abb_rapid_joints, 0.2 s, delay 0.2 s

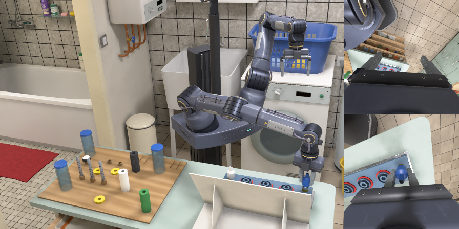R joints -10 80 30 35 -50 80 96, 648 -1 80, 0 0 -100, 89 45 0, 31. L joints -32 -31 -16 116 -24 89 -19, 248 281 353, 16 -11 -98, 56 83 0, 110. Torso joints 589. Base. Camera 1595 -1024 1125, -80 37 -47, 46 89 -8
T_ROB_R: MoveAbsJ [-10.1,79.7,30.2,35.0,-49.8,80.4,96.2], vmax, fine, tool0;
T_ROB_R: g_MoveTo 31.4;
T_ROB_L: MoveAbsJ [-31.8,-31.0,-15.8,116.2,-23.7,88.5,-18.7], vmax, fine, tool0;
T_ROB_L: g_MoveTo 110.0;
Set_torso [588.7];
Set_base [0.0,0.0,0.0];

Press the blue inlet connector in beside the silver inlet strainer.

T_ROB_R: MoveAbsJ [-9.7,80.7,29.8,34.6,-49.9,79.4,95.8], vmax, fine, tool0;
T_ROB_R: g_MoveTo 22.6;
T_ROB_L: MoveAbsJ [-31.8,-30.9,-15.8,116.2,-23.7,88.5,-18.7], vmax, fine, tool0;
Set_base [0.0,0.1,0.0];
